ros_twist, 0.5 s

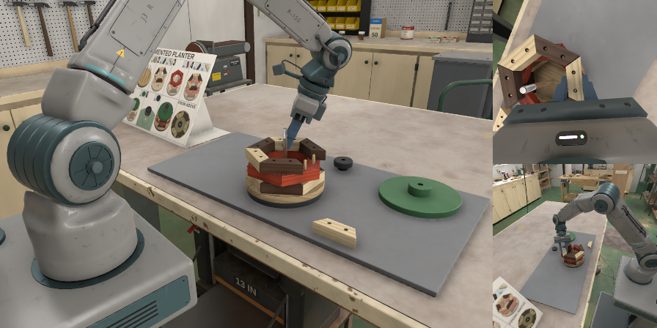R 553 48 109, -25 30 -92, 78 63 0, 27. Base. Camera -54 -531 426, 58 70 -41, 76 -65 -4

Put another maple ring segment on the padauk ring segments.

twist: {linear: {x: 0.000, y: 0.000, z: 0.003}, angular: {x: 0.00, y: 0.00, z: 0.00}}
gripper: {position: 0.038}
cmd_vel: {linear: {x: 0.000, y: 0.000}, angular: {z: 0.000}}
